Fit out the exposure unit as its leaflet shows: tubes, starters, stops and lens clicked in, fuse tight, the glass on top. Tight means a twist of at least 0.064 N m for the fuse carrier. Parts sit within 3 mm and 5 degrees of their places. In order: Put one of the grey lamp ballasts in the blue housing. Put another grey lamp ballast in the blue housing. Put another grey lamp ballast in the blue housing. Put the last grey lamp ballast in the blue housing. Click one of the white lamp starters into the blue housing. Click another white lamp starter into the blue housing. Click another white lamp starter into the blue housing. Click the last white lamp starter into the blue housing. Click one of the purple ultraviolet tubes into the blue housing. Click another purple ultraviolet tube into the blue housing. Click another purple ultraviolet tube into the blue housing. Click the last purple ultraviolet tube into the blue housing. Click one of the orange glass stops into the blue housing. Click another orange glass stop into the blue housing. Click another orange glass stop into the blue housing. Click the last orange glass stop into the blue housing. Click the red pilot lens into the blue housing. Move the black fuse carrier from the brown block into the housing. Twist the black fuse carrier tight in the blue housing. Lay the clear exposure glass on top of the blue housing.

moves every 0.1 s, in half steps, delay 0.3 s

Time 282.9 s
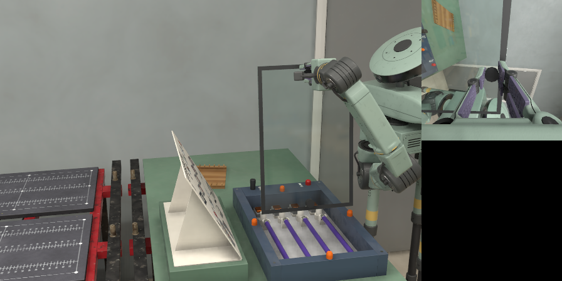C518 R568576626485517597497402517025e626638590

B509533500
B508531500
B507528500
B506525500
B506521500
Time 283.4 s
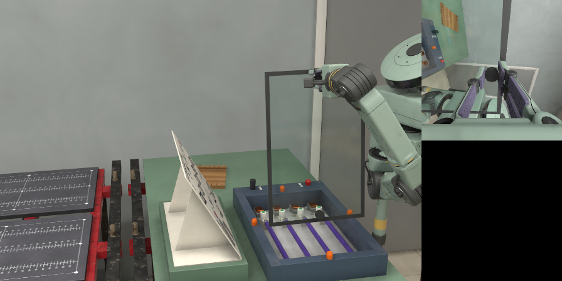C518 R571576606485517597497401517025e630639569

B505518500
B504514500
B503511500
B502507500
hold
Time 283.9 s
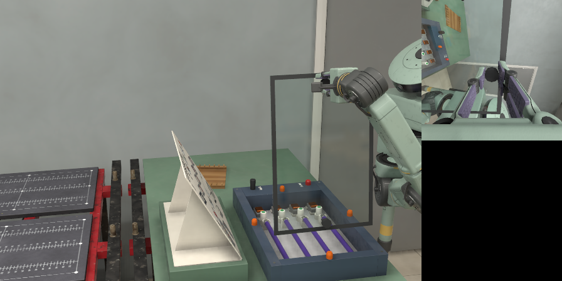C518 R573576594485517597497401517025e632639557

hold
hold
hold
R502496498
hold
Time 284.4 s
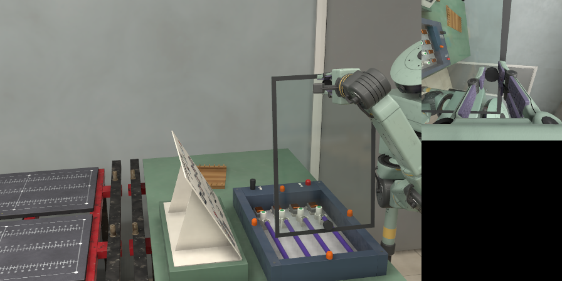C518 R573576592485517597497401517025e632639553

hold
R502508498500502500500
R502524496
R501542494500504498500
R501550494
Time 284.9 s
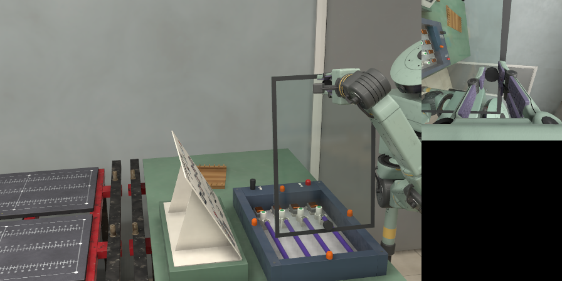C518 R573577592485517597497401517025e632639553

R502542496
R502530500
R502518502
R500512502
R499508512496500498500
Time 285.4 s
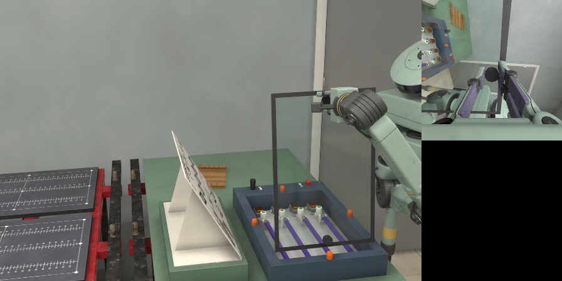C518 R573589591487517598497401517025e635649549

R499506528492500499500
R495506547488500497500
R490510561484500498500
R488516578478500496500
R487526590475500494500
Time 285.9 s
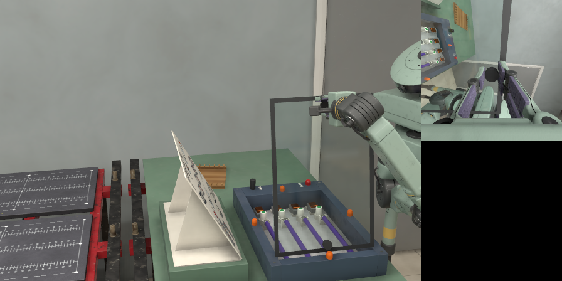C518 R573592595487521597496402521025e635650549

R486532596473500495500e499460514
R485536592473500495500e498458516
R483540588475500494500e494460519
R483542584476500496500
R485548584476500496500e476472517
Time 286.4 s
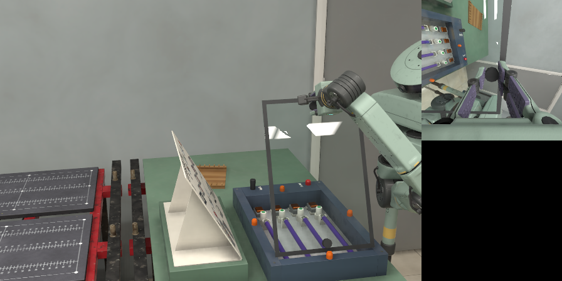C518 R570598618488542590493409542025e635642552

R486548582476498496500e449492511
R486552580476498496500e433498513
R486554578476500496500e425502516
R487558574476500496500e424504520
R489560569476500498500e424506524
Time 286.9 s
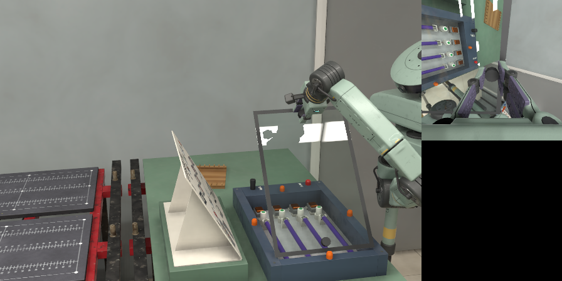C518 R565612643490565575488424564025e625633557

R489562566476500498500e430502527
R488568564476500498500e427504532
R490572559476500498500e425508534
R490578557476500498500e425510538
R489580553476500496500e426514542
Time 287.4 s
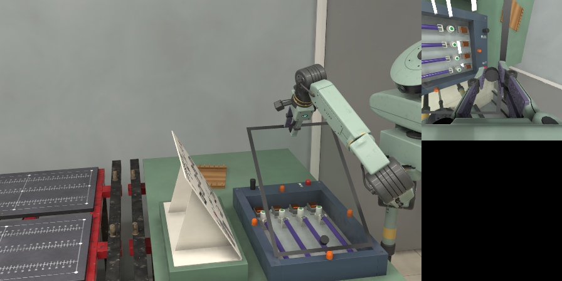C518 R562630661491581557486442580025e606633564

R491582549476500496500e434510545
R493586545476502496500e433516549
R494584541476502496500e444508546
R495578533478502496500e454506543
R499570526480500498500e452520541
